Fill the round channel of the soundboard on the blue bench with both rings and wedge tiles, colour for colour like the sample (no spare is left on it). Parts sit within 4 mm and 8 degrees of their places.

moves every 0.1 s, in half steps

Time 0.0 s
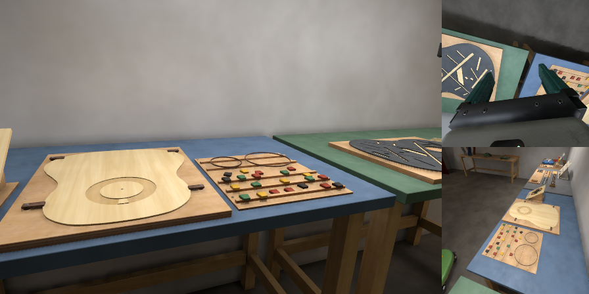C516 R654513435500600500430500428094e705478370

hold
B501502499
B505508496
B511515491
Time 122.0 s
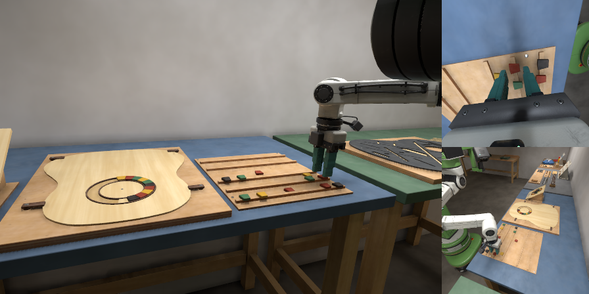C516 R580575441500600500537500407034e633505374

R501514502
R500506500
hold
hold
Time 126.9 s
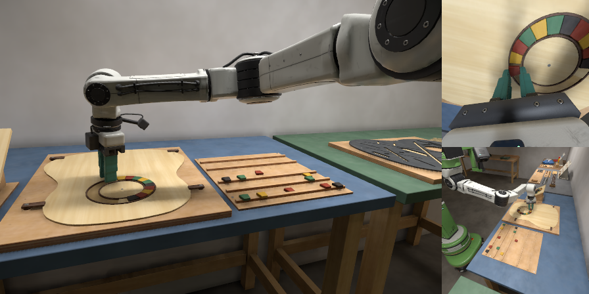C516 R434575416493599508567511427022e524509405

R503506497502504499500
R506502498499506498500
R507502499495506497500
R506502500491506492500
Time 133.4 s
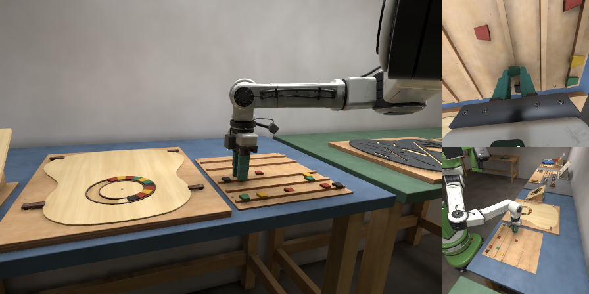C516 R520577434500600500536500407022e599511401

hold
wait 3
R499490498
R495480497501498502500
R476472494501492502500
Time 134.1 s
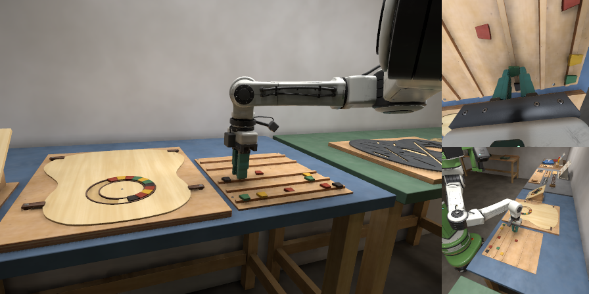C516 R519576433500600500537500407022e599511401

R454470492501484502500
R427474485501478502500e449482527
R410478477503478503500e434486530
R392482471503478503500e414492531
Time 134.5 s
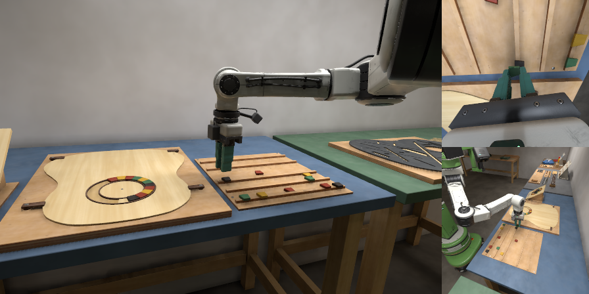C516 R505570430499600501550502413022e589507406

R379486469503478503500e401496529
R375494470503478503500e394498524
R375498470503478503500e391500516
R376498468503478503500e390500509
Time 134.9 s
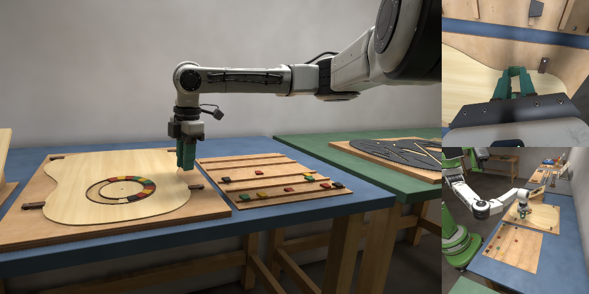C516 R479568424497600502563504423022e566507412

R378496467503480503500e389500502
R375500467503480503500e385498495
R375502467504478505500e385498487
R385506469504478505500e395498481
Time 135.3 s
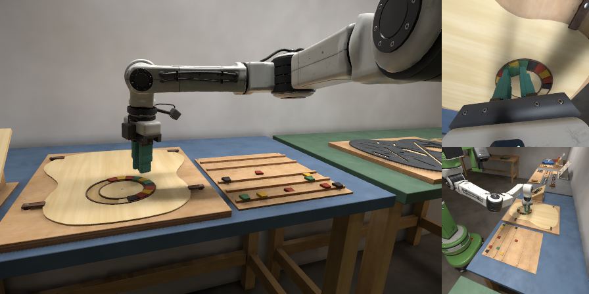C516 R452568416495600503575506434022e541506410

R401508473504478505500
R422510482503478503500
R441512489504480502500
R462512495504484502500
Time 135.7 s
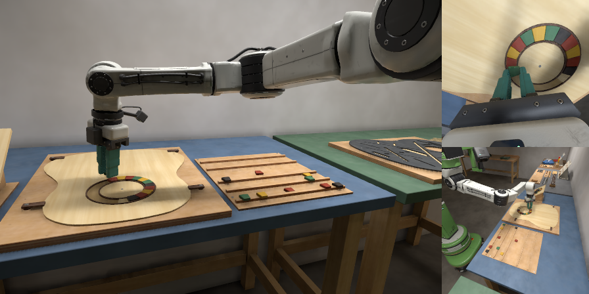C516 R434571412492600504584509446022e525507406

R478512495503488503500
R492508499
R499506498
hold
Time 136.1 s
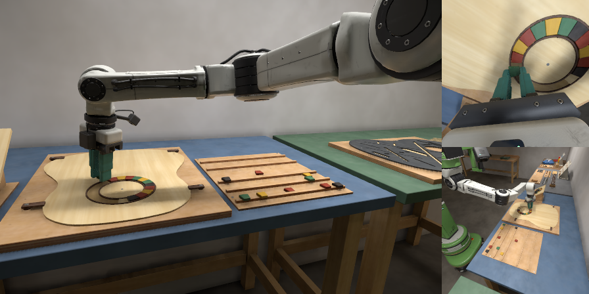C516 R431573411491599505587510451022e522508405

hold
hold
R500504500
R502510499
R502512499
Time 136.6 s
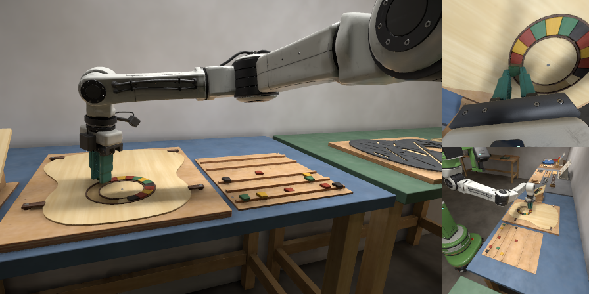C516 R431574411491599505587510451022e522509404

R502508499
R503504500500504500500
R506500500502506499500
R506500500498506494500
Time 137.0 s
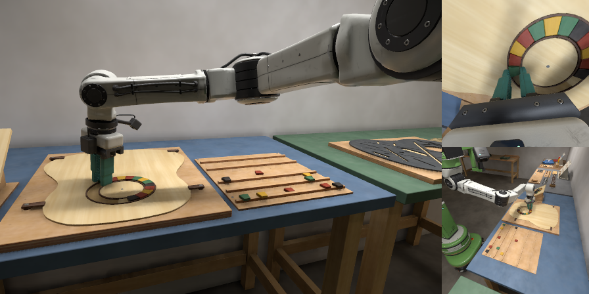C516 R432575411491599506585510449022e523509404

R503502503494506490500
R500502503492504488500
R498500501495502491500
hold
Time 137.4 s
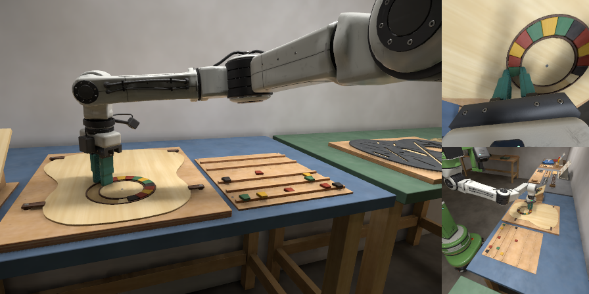C516 R432576412499600501584502446022e518509403

R500500500499500498500
hold
hold
R499500498500500500514
